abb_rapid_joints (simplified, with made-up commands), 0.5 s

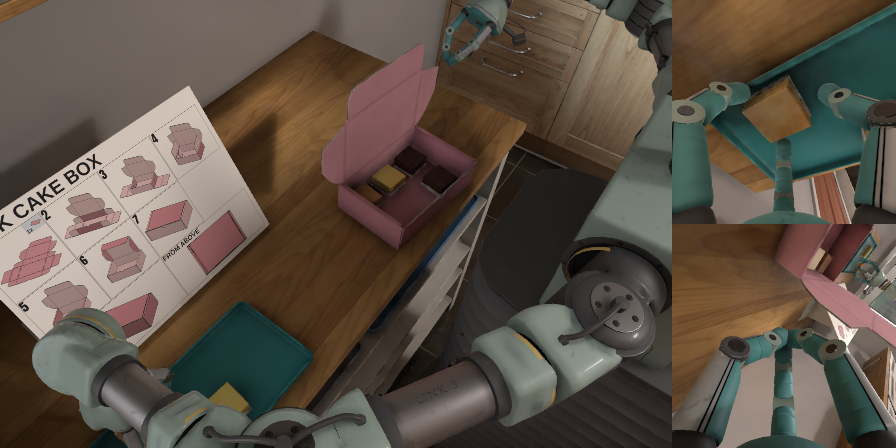R joints 78 70 -71 86 -71 88 85, 502 -320 1014, 14 80 -59, 10 58 81, 0, tips 0 -3 146, 2 7 147, -8 4 146. L joints 99 68 -108 67 -113 99 -121, 483 585 891, 0 0 -100, 3 -100 0, 72, tips 0 44 147, 38 -22 147, -38 -22 146. Torso joints 323. Base. Camera 103 619 1686, 37 -50 -78, -79 -61 1
T_ROB_R: MoveAbsJ [77.5,70.2,-71.3,86.1,-70.7,88.1,84.7], v10, fine, tool0;
T_ROB_R: g_MoveTo 0.0;
T_ROB_R: Set_thumb [0.0,-3.1,145.9];
T_ROB_R: Set_index [2.4,6.6,146.9];
T_ROB_R: Set_middle [-7.6,3.7,146.5];
T_ROB_L: MoveAbsJ [99.1,67.7,-108.5,66.6,-113.2,98.7,-120.8], v10, fine, tool0;
T_ROB_L: g_MoveTo 71.8;
T_ROB_L: Set_thumb [0.0,43.8,146.8];
T_ROB_L: Set_index [38.3,-21.6,147.0];
T_ROB_L: Set_middle [-37.9,-22.2,146.5];
Set_torso [323.1];
Set_base [0.0,0.0,0.0];

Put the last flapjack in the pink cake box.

T_ROB_R: g_MoveTo 33.4;
T_ROB_R: Set_thumb [0.0,19.8,129.9];
T_ROB_R: Set_index [-25.2,-14.9,120.1];
T_ROB_R: Set_middle [21.7,-12.3,121.8];
T_ROB_L: g_MoveTo 44.3;
T_ROB_L: Set_thumb [0.0,21.5,146.9];
T_ROB_L: Set_index [30.7,-17.8,147.2];
T_ROB_L: Set_middle [-33.0,-18.3,146.8];
Set_base [-0.1,0.0,0.0];
